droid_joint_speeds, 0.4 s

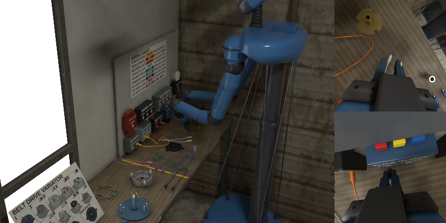R joints -9 13 77 -5 -61 10, 622 -142 60, 50 1 -87, 1 -100 0, 10. L joints -16 10 85 25 -106 -109, 419 23 76, -29 -35 -89, -77 64 0, 26. Torso joints 788. Base. Camera -474 2189 1256, 40 -82 -41, -90 -44 1

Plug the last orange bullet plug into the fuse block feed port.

[0.00, 0.03, -0.04, 0.00, 0.01, 0.00, 0.99, 0.00, 0.00, 0.00, 0.00, 0.00, 0.00, 0.72, 0.000, 0.000, 0.000, 0.000]
